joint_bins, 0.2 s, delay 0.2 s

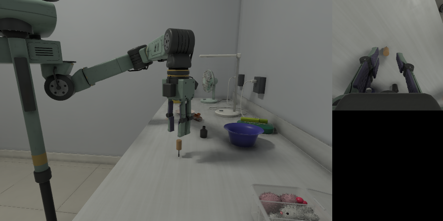R joints 21 110 90 87 70 92 -115, 450 -504 97, 0 1 -100, -13 99 1, 40. Torso joints 530. Camera 103 -905 275, 59 78 -23, 80 -61 0

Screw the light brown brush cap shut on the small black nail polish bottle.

128 128 128 128 128 128 128 85 128
